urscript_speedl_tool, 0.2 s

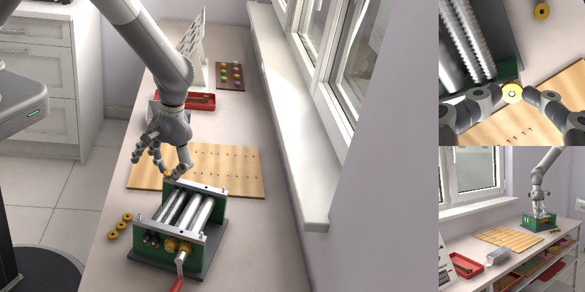R -62 708 960, 0 100 0, -78 0 63, 22, tips 0 -24 175, 30 100 174, 0 22 178, -30 98 175. Base. Camera 858, 6 54 84, 99 -10 0

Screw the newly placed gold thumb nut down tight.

speedl(in_tool([0.001, 0.002, -0.001, 0.01, 0.00, 1.97]), a=5)
rq_move(242)
set_thumb([0.000, 0.000, 0.000])
set_index([0.000, -0.012, 0.006])
set_middle([0.000, 0.000, 0.000])
set_ring([0.000, 0.000, 0.000])
set_base([0.000, 0.000, 0.00])
